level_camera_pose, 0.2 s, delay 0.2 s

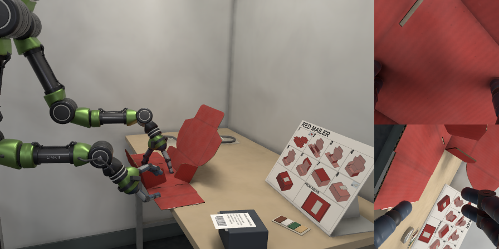R -97 473 1044, 74 35 58, -4 -83 55, 59, tips 0 -39 146, 12 37 147, -12 38 147. L -124 537 1366, 0 100 0, 87 0 -49, 126, tips 0 75 146, 12 -74 147, -12 -74 147. Base. Camera 553, 0 24 97, 100 -2 0
R476618511574535558496417555059t500500500i500500500m500500500 L469634591500600500587500451126t500500500i500500500m500500500 B500500500

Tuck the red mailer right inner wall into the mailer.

R475622509584537539519411542060i500501500m500501500 L468637591500600499587499450117t500499500i500504502m500506502
